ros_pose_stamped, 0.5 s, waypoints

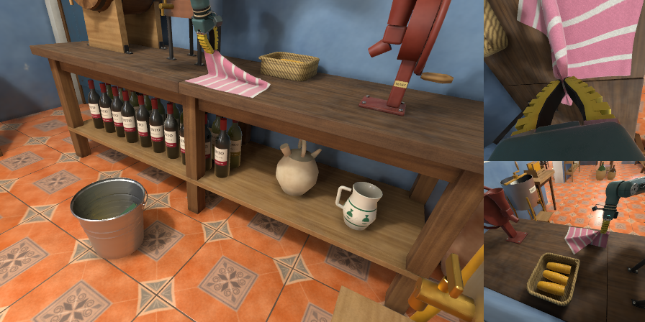R 41 163 806, -19 34 -92, 44 -81 -39, 1. Base. Camera 1064 -292 980, -73 45 -51, 49 87 7
pose: {position: {x: 0.0409, y: 0.1634, z: 0.8057}, orientation: {x: -0.950, y: -0.241, z: 0.052, w: 0.194}}
gripper: {position: 0.0007}
base: {forward: 0.0000, left: 0.0000, turn_left: 0.000}

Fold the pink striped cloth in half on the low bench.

pose: {position: {x: 0.0589, y: 0.1241, z: 0.7740}, orientation: {x: -0.935, y: -0.233, z: 0.067, w: 0.260}}
gripper: {position: 0.0002}
